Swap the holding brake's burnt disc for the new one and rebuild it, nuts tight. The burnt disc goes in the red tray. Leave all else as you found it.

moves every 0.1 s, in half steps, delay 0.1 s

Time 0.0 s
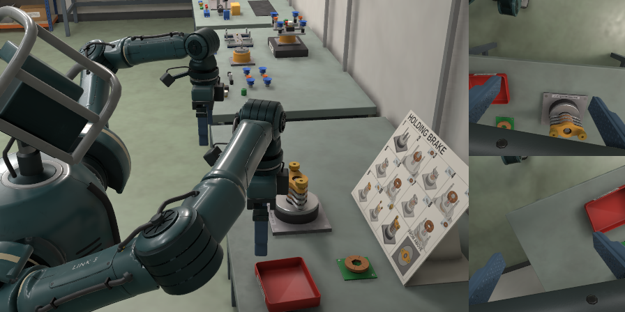C526 R510641460500600500503500600110e484599390 L481640558499600500504500600110e414603588

hold
B500501501
B501504502
B502508505
B503512507
B503515510
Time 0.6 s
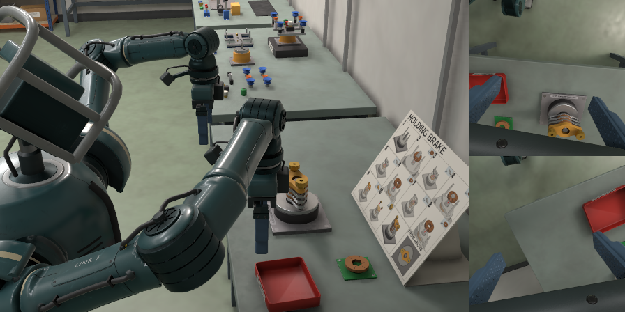C526 R510641463500600500502500600110e485599394 L480640561499600501503499600110e413603591

B504519512
B504522514
B505526515
B506528517
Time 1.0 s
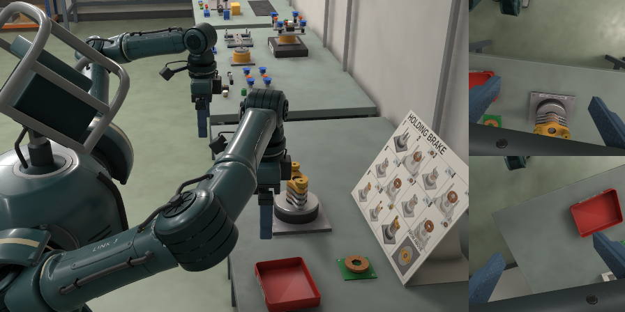C526 R512641476500600500498500600110e490599407 L478640573499600500499500600110e410603601

B507531519
B507533521
B507535522
B507536522
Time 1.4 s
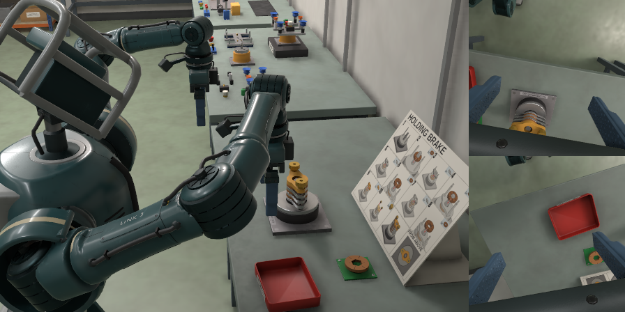C526 R515641496500600500492500600110e497599426 L475640591499600500493500600110e405603615

B507538523
B507538524
B507539524
B508538523
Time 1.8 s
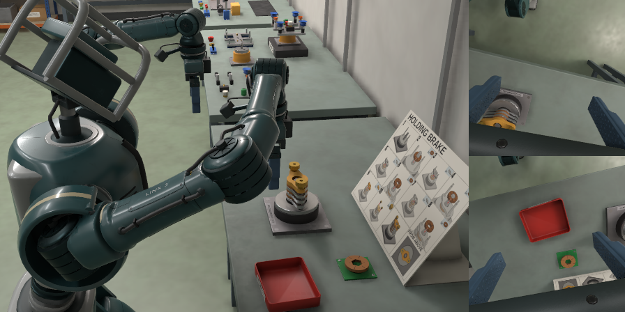C526 R515641520500600499485500599110e503599449 L469640612499600500486500599110e397603631

B508538524
B507537523
B507536522
B507534521
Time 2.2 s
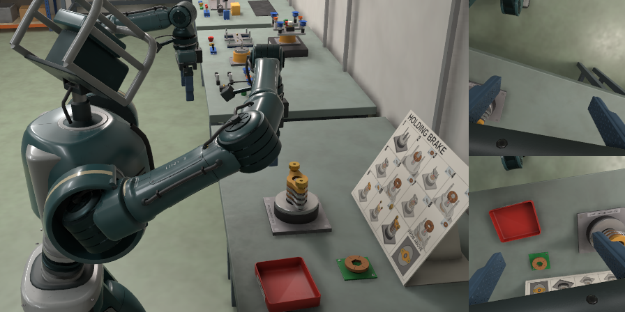C526 R514641544500600499478500598110e507599472 L462640632499600500479500598110e389603646

B507532520
B506530519
B505528517
B505525515
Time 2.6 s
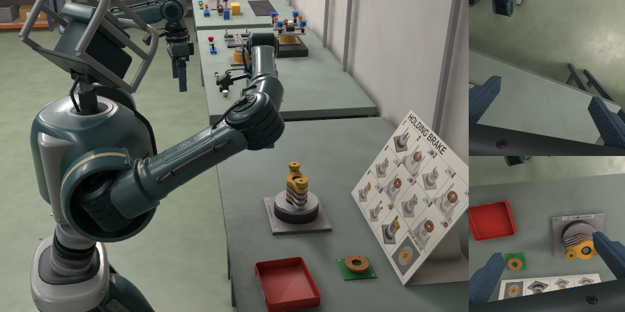C526 R513641564500600499473500596110e509599491 L455640649499600500473500596110e382603658

B505521513
B504517511
B503514509
B502510506
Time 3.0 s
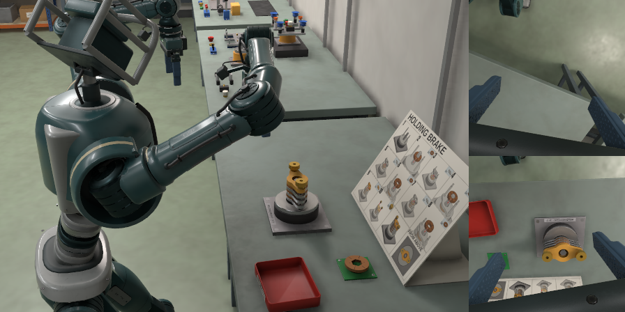C526 R511641576500600499469501595110e510599503 L450640659499600500469500595110e377603665

B501506504
hold
hold
hold
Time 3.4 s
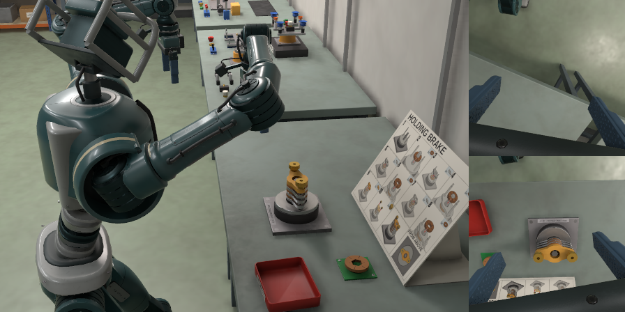C526 R510641580500600499468500595110e510599505 L448640662499600500468500595110e376603666

hold
hold
hold
L502502504498502498500
L503508510496504496500
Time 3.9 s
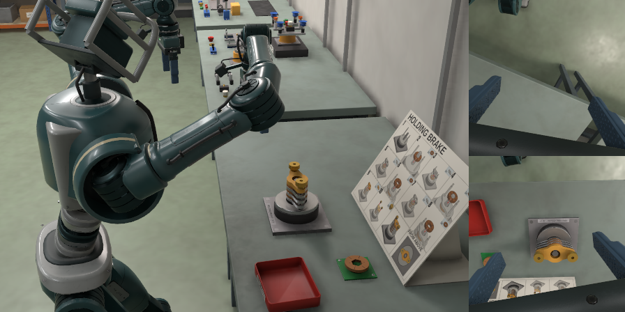C526 R510641579500600500468500595110e510599505 L449640662500600500469500595110e376603667

L507514515492506495500
L510520521491510493500
L514526523489514491500
L520532526487516489500e508560525
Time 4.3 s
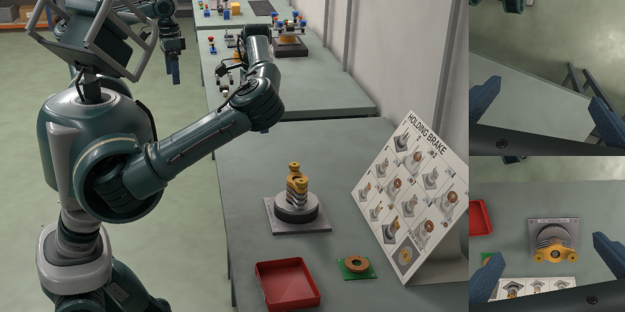C526 R510641579500600500468500595110e510599505 L451644666505600492476509597110e376611670

L528542526485520487500e518570528
L538550523485526487500e528576528
L547556516487530487500e540582530
L557560509489534487500e552580525
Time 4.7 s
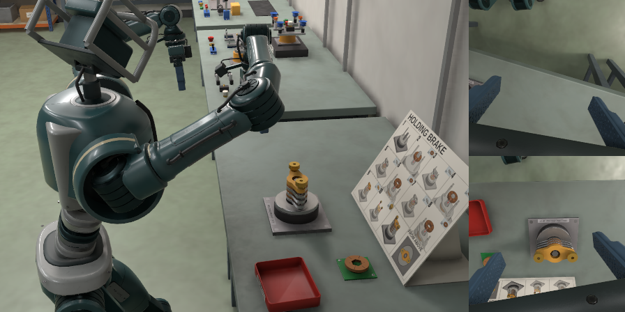C526 R510641579500600500468500595110e510599505 L458654671512597479496521598110e382628676

L570562498489540487500e566576524
L577564487491544487500e577572517
L587558473495548488500e589562510
L594552462501552488500e598546504
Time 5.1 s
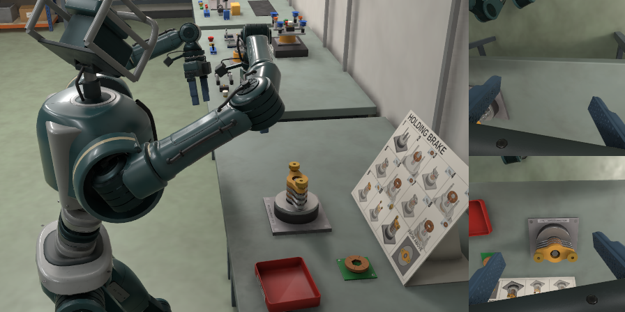C526 R510641580500600499468500595110e510598505 L475668669512594468530527591110e399643680

L599546450505556488500e607534497
L597536444509556491500e609524489
L594528440513556491500e610512481
L590518437517556491500e607500475
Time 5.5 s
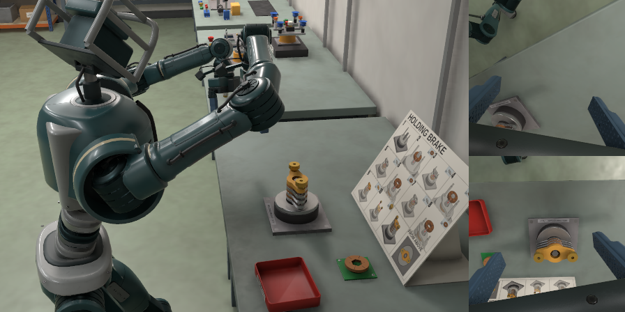C526 R510641580500600499468500595110e510599505 L496676657505595469567519571110e423649678

L582510437519554492500e597486472
L573504442521550494500e591478468
L565498447523546494500e583474465
L556494453523540494500e569474466
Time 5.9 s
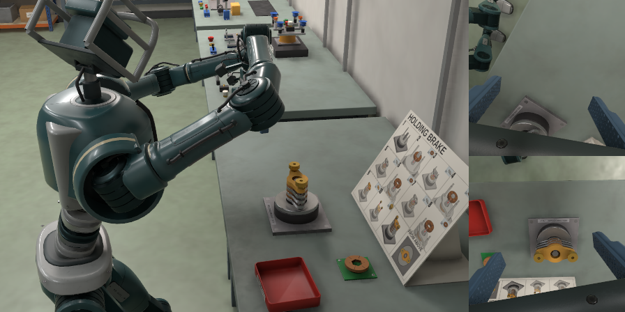C526 R510641579500600499468500595110e510598505 L513678644500599483590508542110e443645671

L548492460520536496500e555474469
L537492469518530498500e545476472
L528492474514522497500e534480477
L520492482510514497500e523482484
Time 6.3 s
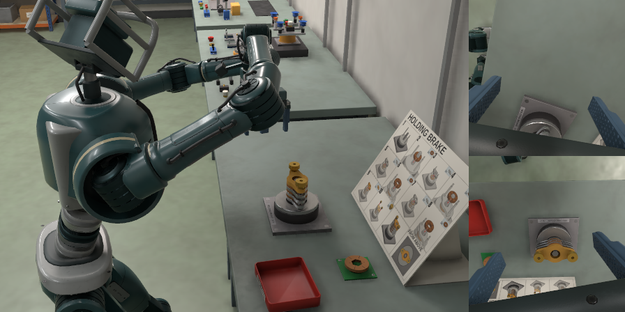C526 R510641579500600500468500595110e510598505 L521676637499600497598501521110e454640665

L511496491506508499500
L504498498
hold
L500500500500500500500
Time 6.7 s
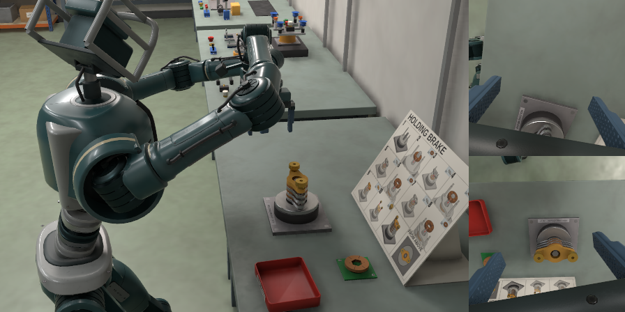C526 R510641579500600500468500595110e510598505 L523675636500600500599500517110e455638663

hold
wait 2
R506504495500524500460
R513510487500554500460
R520516482500578500460
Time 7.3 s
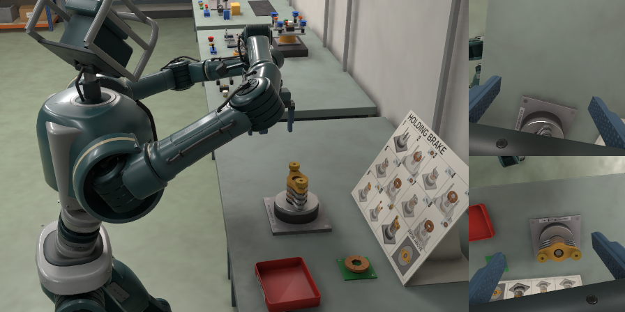C526 R511642578500600500487500599098e510598503 L523675636500600500599500517110e455638663

R524518478500594500460
R526518476502604500460e494486473
R526520476502608500467e492484475
R526520476500606500500e494488479
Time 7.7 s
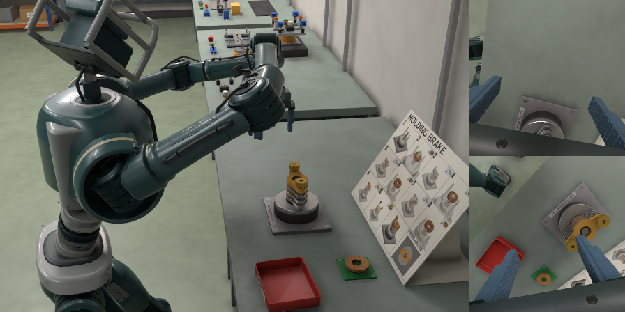C526 R517647573500600500559500581062e509596498 L523675636500600500599500517110e455638663

R526520476500606500500e494488481
R526520476500606500500e494488481
R526520476500608500500e491488483
R526520476500606500500e491488485
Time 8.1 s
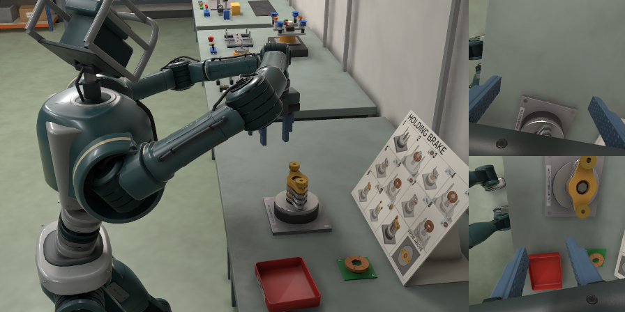C526 R523651568500600500599500514047e508593494 L523675636500600500599500517110e455638663

R526520476500606500500e491488485
R526520476502606500500e491488487
R526518476500608500500e491488489
R526518476500608502500e491488493
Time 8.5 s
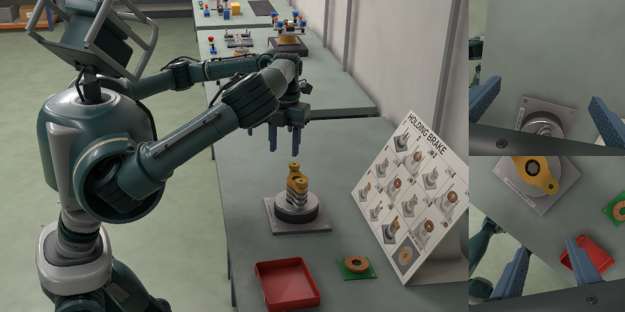C526 R528656563500600500578500438047e506591491 L523675636500600500599500517110e455638663

R526520476500606500500e491486493 L502500498500502500460
R526520476500606500500e492488495 L507498485502514500460
R526520474500608500500e501502490 L515498465502530500460
R526520474500608500500e509516485 L527496442500550500460
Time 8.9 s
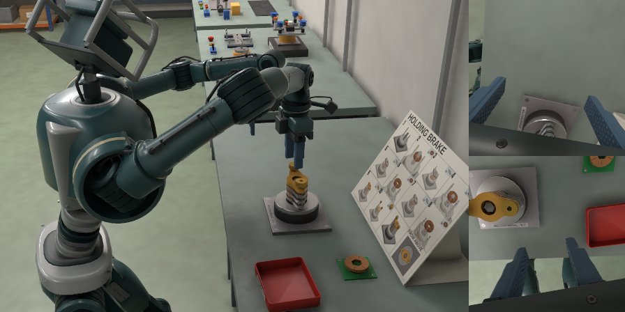C526 R534660558500600500509500400047e505589490 L524675632500600500600500506090e458638661

R526522474500606500500e512520483 L537494425500566500460
R526520476500606500500e514520483 L542492413500576500466
R526522476500606502500e515524483 L544492411500578498500
R526520478500604500500e511520485 L539494419500572498500
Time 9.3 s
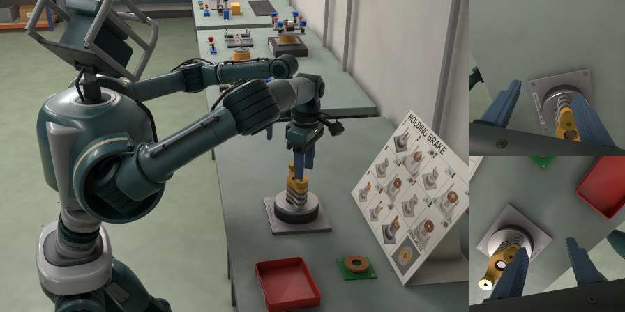C526 R540664553500600500434500425047e508594486 L533673614500600500588500453054e469636649

R524518480500594500500e509520487 L532496434500558500500
R517512483500574500500e505512490 L522496452500544500500
R511510489500550500500 L515496469500528500500
R506504495500526500500 L507498485500514498500
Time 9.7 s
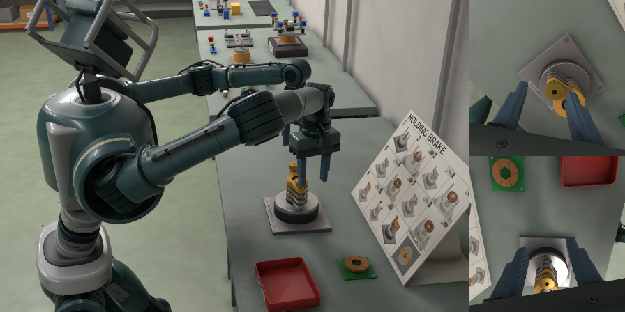C526 R544668549500600500404500471047e509597484 L539673603500600500567500426047e475634640

hold
hold
hold
L500508498500524502500
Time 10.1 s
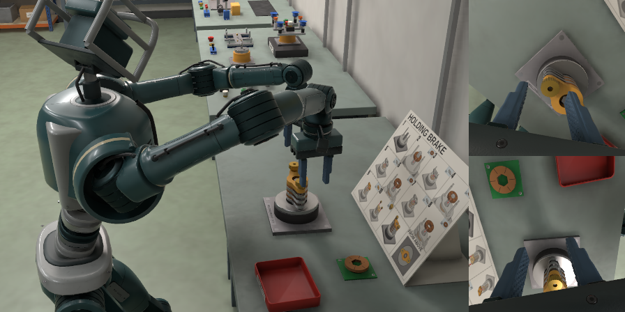C526 R545668549500600500403500475047e509597484 L539673603501600500566500425047e475634639

L499518494500552502500
L497528488500578500500
L497532486500594500500
L497534490500586500500
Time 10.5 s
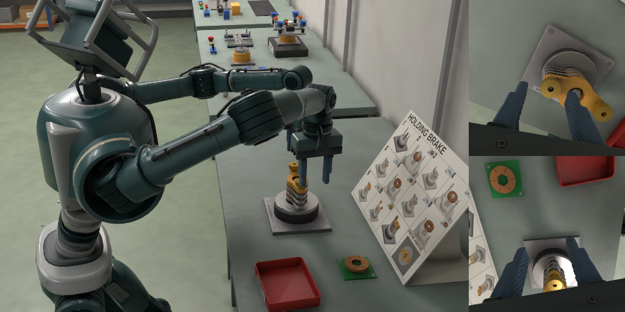C526 R545668549500600500403500475047e509597484 L538678601500600500518500402047e475637639

L497536490500568500500
L500536496500538500500e498512502
L500532498500514500460e498510502
L500520500500502500460e498508502
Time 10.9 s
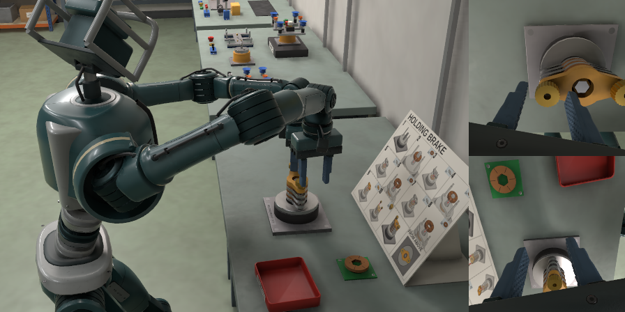C526 R545668549500600500403500475047e509596484 L538685599500600500485500401047e475640639

L500506500500500500460e498504502
L500500500500500500462e500500500
Le498500502
hold
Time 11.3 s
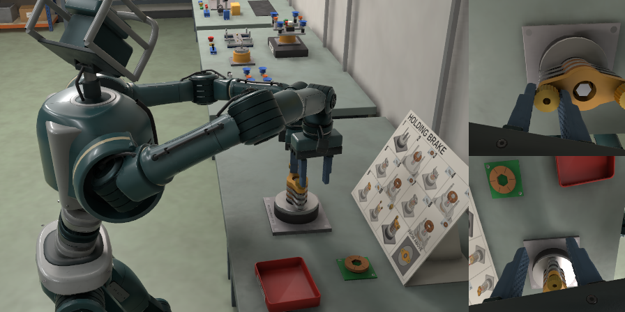C526 R545668549500600500403500475047e509596484 L538686599500600500484500401028e475640639

hold
hold
L500498502500454500500
L500498502500406500500
L500498502500388500500
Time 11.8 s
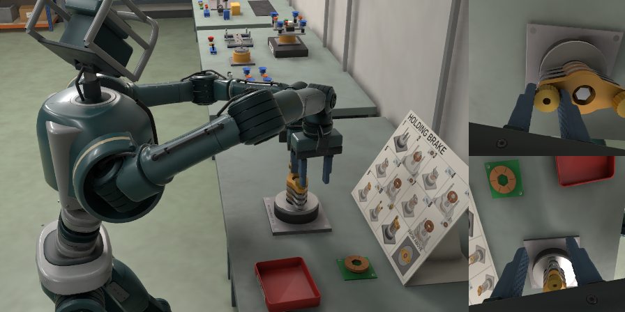C526 R545668549500600500403500475047e509596484 L538686599500600500518500402028e475641639

L500498500500388498500e500498502
L500498500500388498500
L500498500500388500500
L500498500498390500500
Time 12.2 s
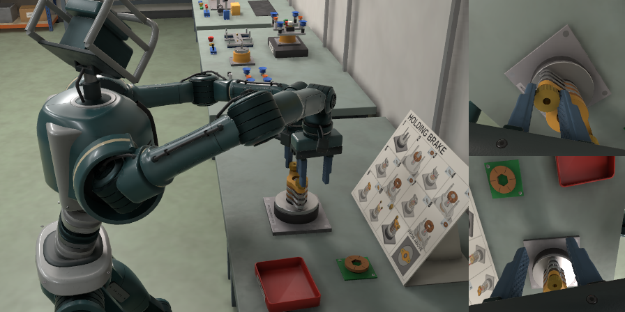C526 R545668549500600500403500475047e509597484 L538686599500600500585500448028e475642639

L500498500498390498500
L502498500500390498500
L502498500500388498500e498504500
L502498500498388498500
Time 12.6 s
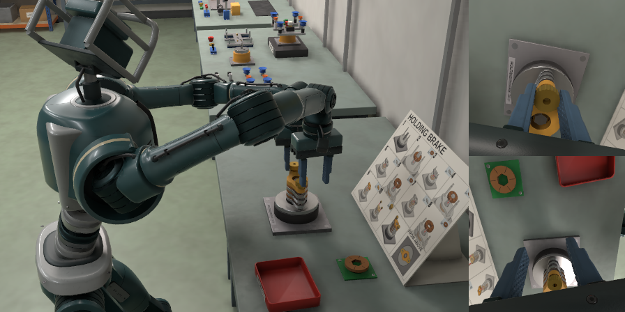C526 R545668549500600500403500475047e509597484 L538686599500600500596500527028e475644638

L502498500500390498500
L502498500500390498500e500506498
L502498500500388498500
L502498500500388498500
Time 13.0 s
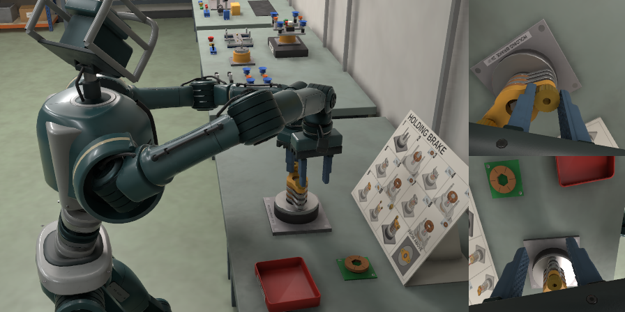C526 R545668549500600500403500475047e509596484 L538686599499600500545500589028e475645638

L502498500500388498500e498506500
L502498500500390498500
L502498500500390498500
L502498500500390498500
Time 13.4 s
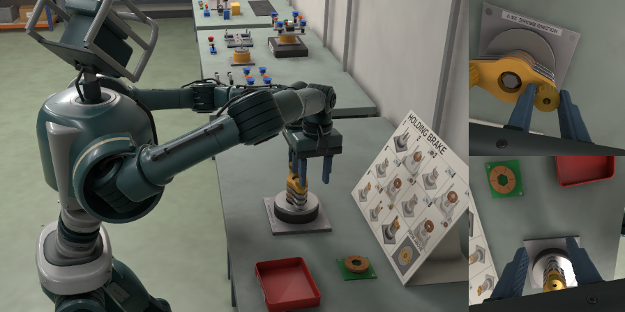C526 R545668549500600500403500475047e509597484 L538686599499600500464500593028e476647637

L502498502500390498500e500506498
L502498502500390498500
L502498502500390498500e500492504
L502498502500390498500
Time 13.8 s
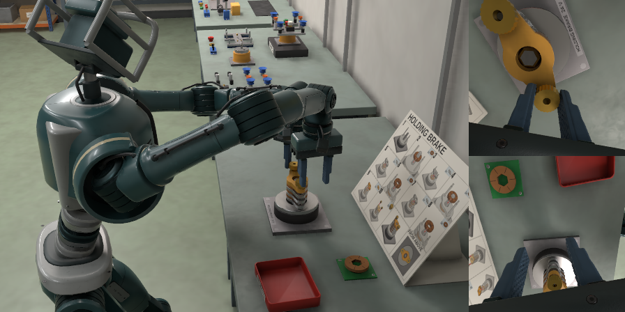C526 R545668549500600500403500475047e509596484 L538686599499600500407499536028e476648637

L502498502500388498500e500498502
L502498502500388498500
L502498502500396498500
L502498502500436498500
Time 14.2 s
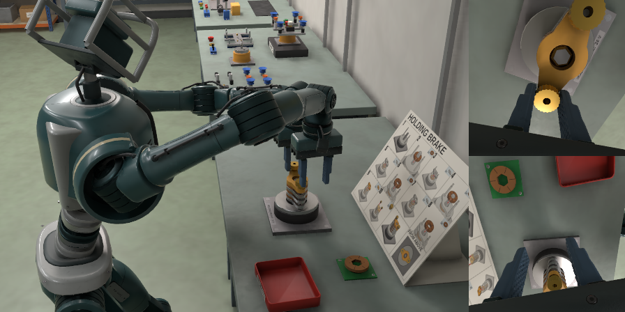C526 R545668549500600500403500475047e509597484 L538686599499600500410499457028e476649636

L500500502500478498500
hold
hold
L500500502502546500510
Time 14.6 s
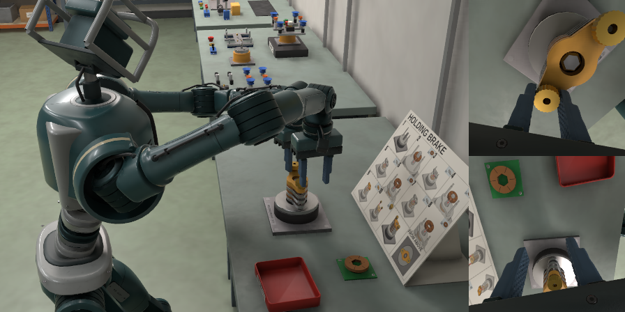C526 R545668549500600500403500475047e509597484 L538686599500600499415499448028e476650636

L500500502502592500509
L500500500500612500500
L500498500500612500500e499484508
L500500500500610500500
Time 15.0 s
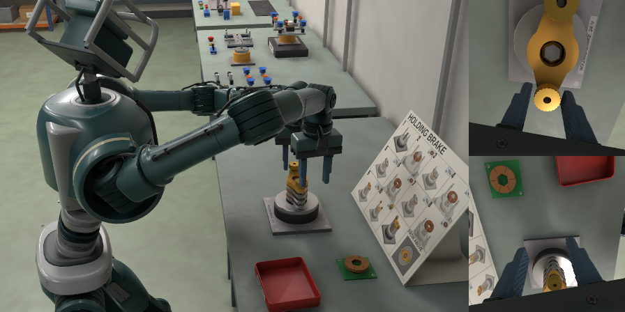C526 R545668549500600500403500475047e509597484 L538686599500600500402499520037e476647637

L500500498500612500500
L500500500500610500500
L500500500500610500500
L500500500500610500500e500488504
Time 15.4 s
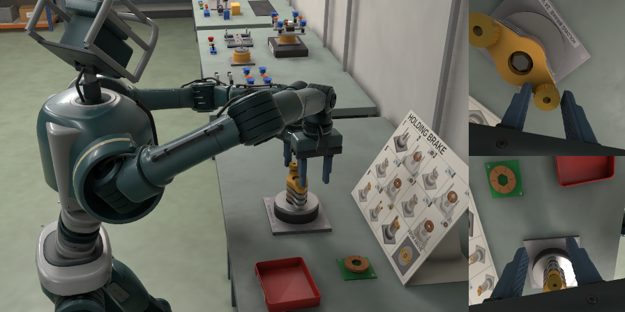C526 R545668549500600500403500475047e509597484 L538686599500600500450500586037e475646638

L500500500502610500500
L500500500502610500500
L500500500500610500500
L502498500500610500500e500488504
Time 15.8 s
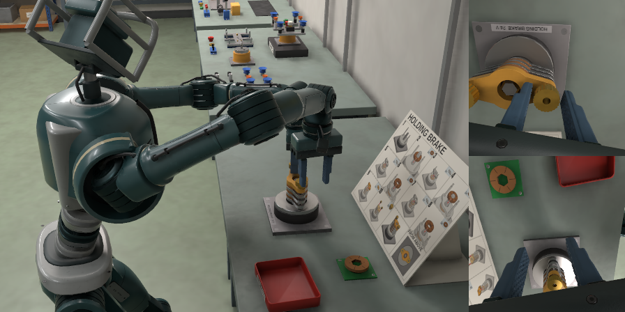C526 R545668549500600500403500475047e509596484 L538686599500600500530500596037e475644638

L500498500502610500500
L500500500502612500500
L500500500500610502500
L500500500500610502500
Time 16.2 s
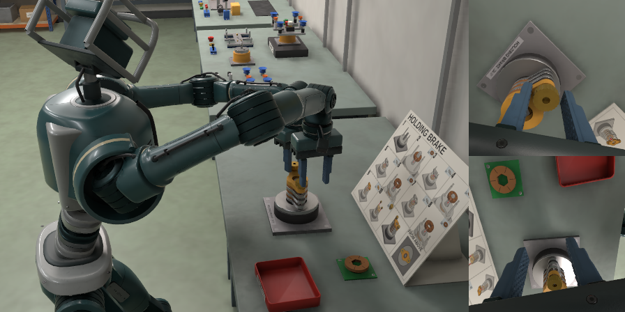C526 R545668549500600500403500475047e509597484 L538686599500600500591500542037e475642639

L500500500502610500500e500488502
L500500500502610500500
L500500500500612500500
L500502500500610500500
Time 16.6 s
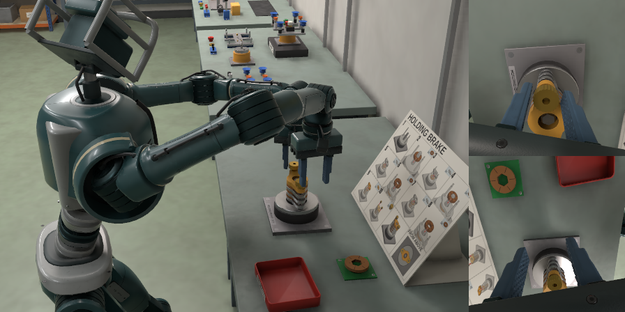C526 R545668549500600500403500475047e509596484 L538686599500600500592500461037e475641639

L500500500500610500500
L500498500500612500500e500492502
L500500500500610500500
L500500500502610500500
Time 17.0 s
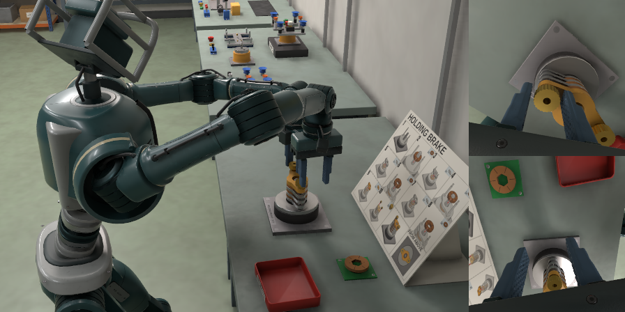C526 R545668549500600500403500475047e509597484 L538686599500600500533500406037e475640639

L500500500502594500463
L500500500500518500500
L500500500498436500500e500496502
L500500502498396500500
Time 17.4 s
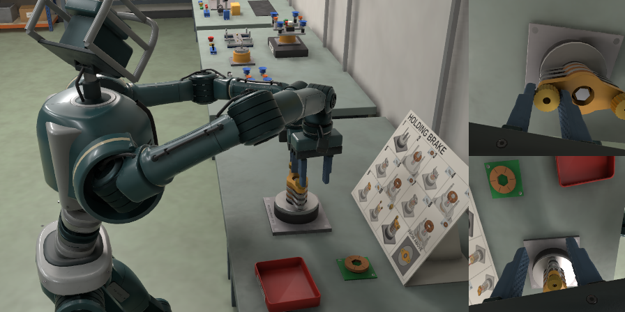C526 R545668549500600500403500475047e509597484 L538686599500600500518500402029e475639639

L500500500500390500500
L500500500500388500500
L502500500498388498500
L502500500498390498500
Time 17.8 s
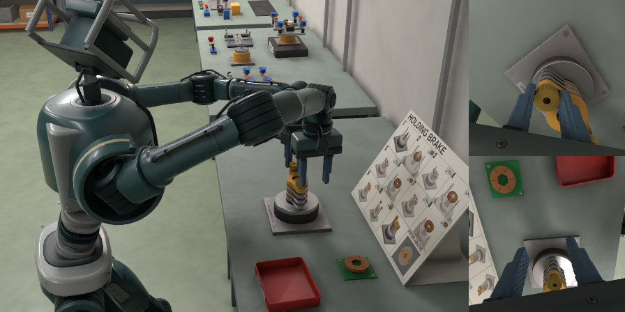C526 R545668549500600500403500475047e509597484 L538686599500600500585500447029e475641639

L502500500498388498500e500502500
L502500500498390498500
L502500500498390498500
L502500500500388498500
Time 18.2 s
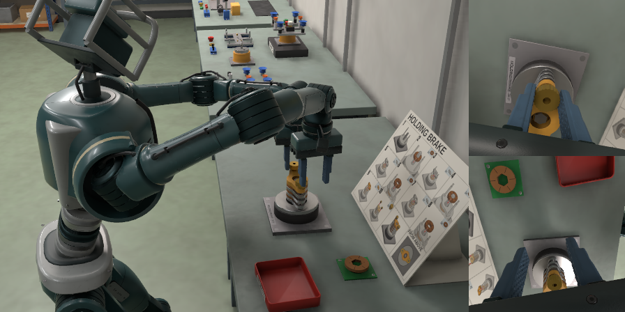C526 R544668549500600500403500475047e509596484 L538686599500600500596500527029e475642639

L502500500500388498500e500504500
L502500500498390498500
L502500500500390498500
L502500500500390498500e500500500
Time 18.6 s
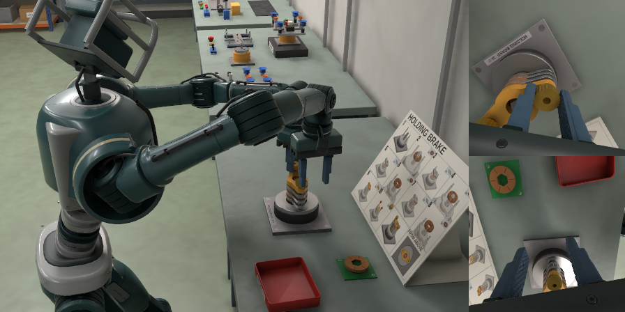C526 R545668549500600500403500475047e509597484 L538686599500600500545500589029e475643638

L502500500500390498500
L502500500500390498500
L502500500500390498500
L502500502500390498500
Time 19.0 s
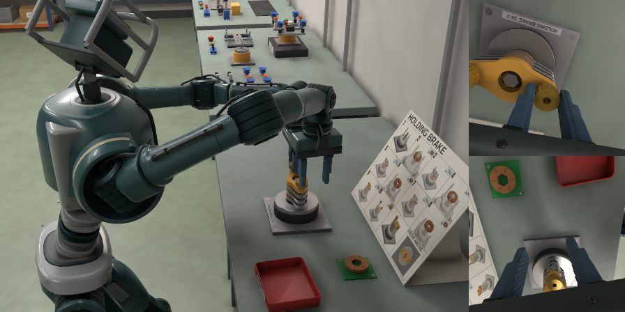C526 R545668549500600500403500475047e509597484 L538686599500600500464500593029e476645638

L502500502500388498500
L502500502500388498500e500502500
L502500502500388498500
L502500502498390498500
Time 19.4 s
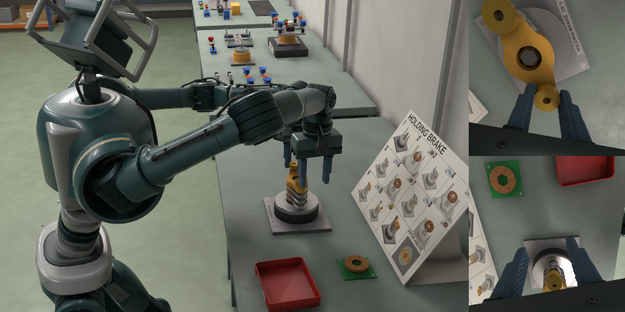C526 R545668549500600500403500475047e509597484 L538686599499600500407499535029e476646637

L502500502498390498500
L502500502500390498500
L502500502500396498500
L502500502500436498500e500502500
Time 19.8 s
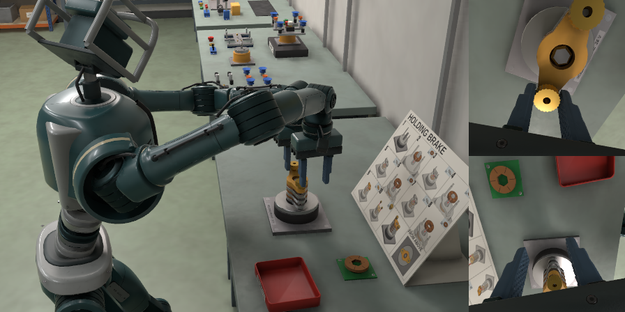C526 R545668549500600500403500475047e509597484 L538686599499600500410499457029e476649636

L500500502500476498500
hold
hold
L500500502500548500510
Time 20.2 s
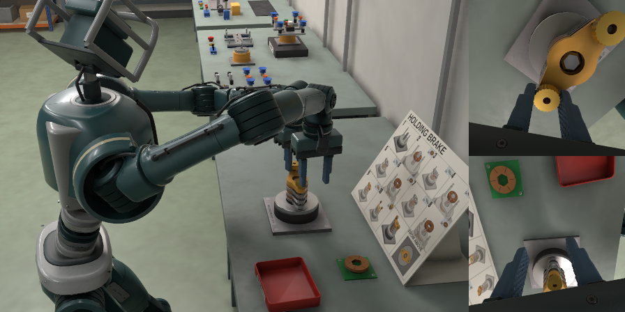C526 R545668549500600500403500475047e509596484 L538686599500600500415500448029e476649636

L500500502500594500508
L502500502502610500500
L500500498502610500500
L500500498500610500500e499486506
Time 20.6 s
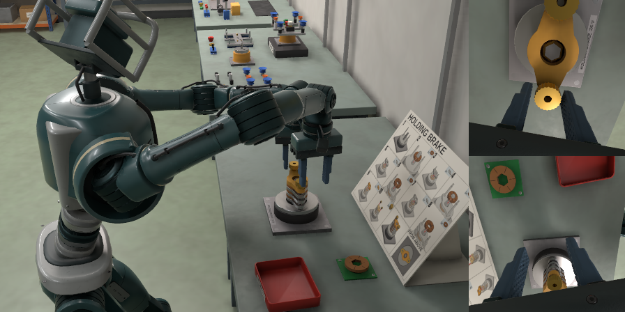C526 R545668549500600500403500475047e509596484 L538686599500600500402499520037e476647637

L500500500500612500500
L500500500500612500500
L500500500500610500500
L500500500500610500500
